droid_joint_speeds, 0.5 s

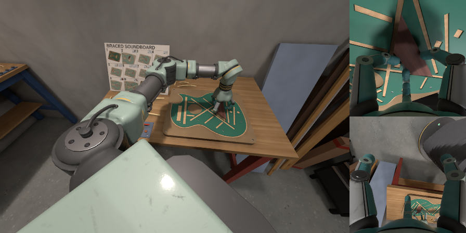R joints 122 67 -98 132 -107 120 95, 331 -300 220, 0 0 -100, -35 94 0, 142, tips 0 -82 147, 71 41 147, -71 41 147. L joints 83 34 -87 79 -129 101 -37, 596 209 37, 8 -4 -100, 61 -79 8, 42, tips 0 37 135, 19 -16 131, -19 -16 131. Torso joints 360. Base. Head 45 50. Camera 80 54 530, 45 46 -77, 71 -71 0

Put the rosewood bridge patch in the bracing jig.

[0.00, 0.00, 0.00, 0.00, 0.00, 0.00, 0.00, 0.00, 0.000, 0.000, 0.000, 0.000, 0.000, 0.000, 0.000, 0.000, 0.000, -0.02, 0.01, 0.00, 0.01, -0.01, -0.02, 0.02, 0.81, 0.000, 0.000, 0.000, 0.000, 0.000, 0.000, 0.000, 0.000, 0.000, 0.000, 0.000, 0.000, 0.000, 0.00, 0.00]
